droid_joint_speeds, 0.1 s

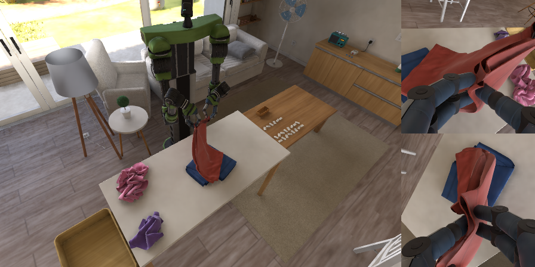R joints 12 20 141 52 -108 155, 496 -214 1187, 32 22 -92, -56 -74 -37, 0, tips 0 -2 144, 12 14 145, -12 14 146. L joints -22 -3 142 54 -78 100, 444 -79 1146, 61 -50 -62, -35 -86 36, 0, tips 0 16 143, 12 0 145, -12 2 145. Torso joints 656. Base. Camera 1282 -689 2140, -56 36 -75, 50 87 5

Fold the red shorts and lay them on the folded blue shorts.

[-0.14, 0.29, -0.14, -0.08, -0.06, 0.15, 1.00, 0.000, 0.000, 0.000, 0.000, 0.000, 0.000, 0.000, 0.000, 0.000, 0.06, 0.20, 0.04, -0.08, -0.07, 0.13, 1.00, 0.000, 0.000, 0.000, 0.000, 0.000, 0.000, 0.000, 0.000, 0.000, 0.000, 0.000, 0.000, 0.00]
